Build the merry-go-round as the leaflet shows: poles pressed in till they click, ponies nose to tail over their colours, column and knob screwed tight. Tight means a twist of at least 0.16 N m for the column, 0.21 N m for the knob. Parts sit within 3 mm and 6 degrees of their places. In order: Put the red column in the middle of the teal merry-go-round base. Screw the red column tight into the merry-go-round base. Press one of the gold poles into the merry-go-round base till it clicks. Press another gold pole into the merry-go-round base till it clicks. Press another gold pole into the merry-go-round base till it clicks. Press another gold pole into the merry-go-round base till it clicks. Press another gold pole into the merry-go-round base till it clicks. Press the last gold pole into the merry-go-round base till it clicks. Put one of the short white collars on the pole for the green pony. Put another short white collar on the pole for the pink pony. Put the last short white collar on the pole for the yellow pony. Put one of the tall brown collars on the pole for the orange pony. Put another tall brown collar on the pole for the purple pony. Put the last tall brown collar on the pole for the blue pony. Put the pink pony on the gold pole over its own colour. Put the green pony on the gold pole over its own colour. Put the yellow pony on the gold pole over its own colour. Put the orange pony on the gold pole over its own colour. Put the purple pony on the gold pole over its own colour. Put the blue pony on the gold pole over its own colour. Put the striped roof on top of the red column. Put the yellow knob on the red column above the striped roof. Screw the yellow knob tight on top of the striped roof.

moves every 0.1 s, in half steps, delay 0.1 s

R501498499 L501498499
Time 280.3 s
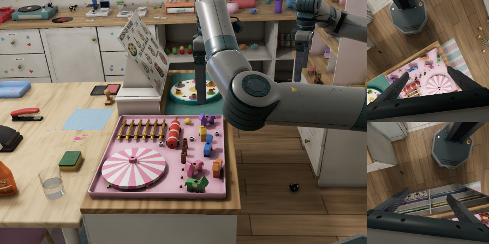C529 R610641592500600500459500409128e661610648 L520615504500600500459500409128e537583429

R501494499 L501496499
R501486499e499490499 L501488499e500492506
R501474499e499478499 L501474499e500478503
R501460499e499464499 L503460497e500462503
R503448497e497454500 L503448497e500452503
R503436497e494446500 L503436497e500444506
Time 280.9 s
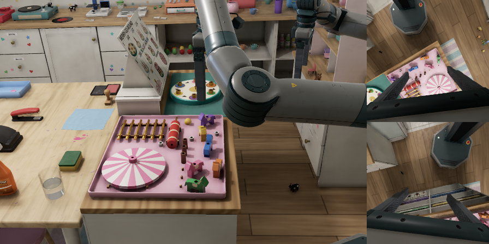C529 R610638592500600500459500409128e661607648 L519611504500600500459500409128e537580429

R501434499e493442498 L501434499e500444506
R501436499e496444498 L501436499e500444506
R501442499e497446500 L501442499e498444504
R501442499e499446499 L501442499e500444503
R501442499e499444499 L503442497e500444503
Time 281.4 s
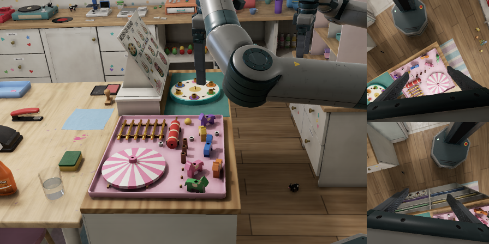C529 R610627592500600500459500409128e661596648 L519600504500600500459500409128e537568430

R501442499e497444500 L503440497e500444503
R503448497e497450500 L503448497e500450503
R503452497e497456500 L501454499e498456504
R501450499e496456498 L501452499e498456504
R500446497e496452498 L501446499e498452504
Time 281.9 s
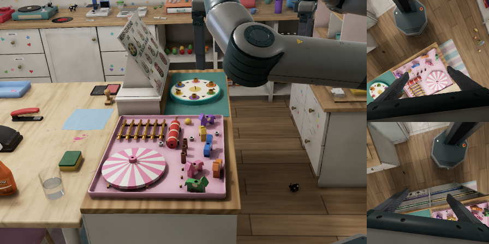C529 R610615592500600500459500409128e661585648 L520588504500600500459500409128e537557430

R500446497e499448499 L503444497e498448504
R503440497e499444499 L503440497e498444504
R503440497e499444499 L503440497e500442503
R501438499e497442500 L501438499e498440504
R501438499e497442500 L501438499e498442504
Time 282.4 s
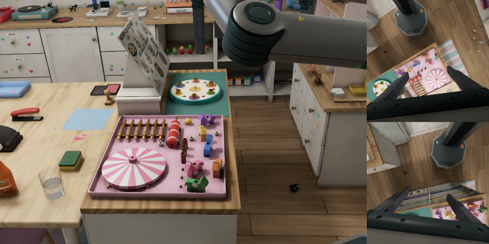C529 R610604592500600500459500409128e661574648 L520577504500600500459500409128e537546430

R501442499e499444499 L501442499e500444503
R501452499e501450499 L503452497e499450501
R503466497e501464499 L503466497e500462500
Le498480504
hold
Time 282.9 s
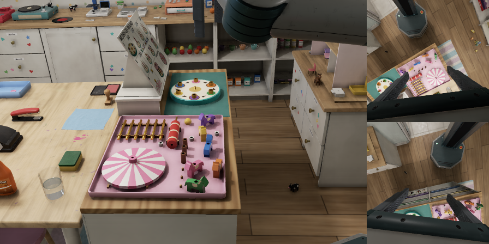C529 R610593592500600500459500409128e661563648 L520567504500600500459500409128e537535429

R501494499
hold
hold
hold
hold
B504497499
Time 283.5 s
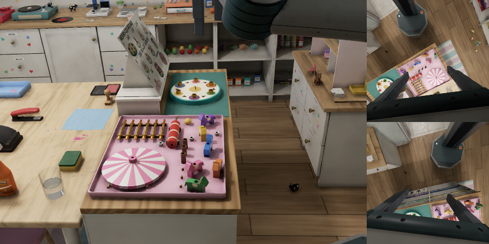C529 R610592592500600500459500409128e662562648 L520566504500600500459500409128e537534429

B510492497
B518486495
B525480494
B532474492
B537470490
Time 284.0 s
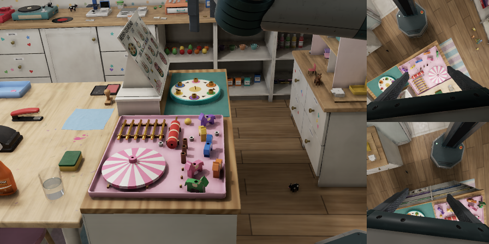C529 R608592598500600500458500409128e659562657 L517566511500600501458501409128e532535440

B542466489
B545463488
B548461487
B550460486
B551459486
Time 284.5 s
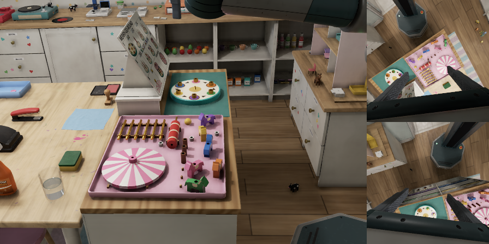C529 R599592632500600500454500411128e654562685 L504566549500600500453500411128e517534473

B550459487
B549461487
B546463488
B543466489
B538469490
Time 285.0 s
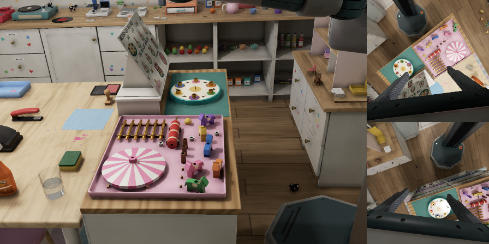C529 R591593668500600499449500414128e649561718 L492566590500600500449500414128e502534513

B533473491
B526479493
B520484494
B513490496
hold
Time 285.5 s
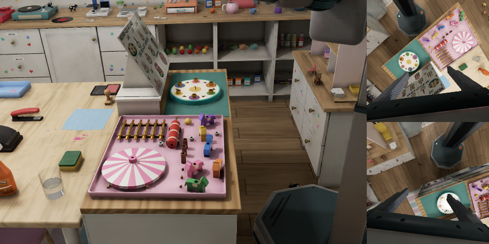C529 R588593689500600499447499415128e647561738 L486566614500600499447500415128e493534538

hold
hold
hold
hold
hold
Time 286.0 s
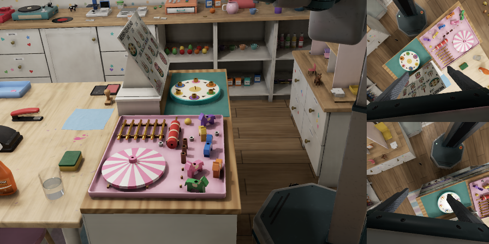C529 R588592690500600500446500416128e646561739 L486565616500600500446500416128e492534540

hold
hold
hold
hold
hold
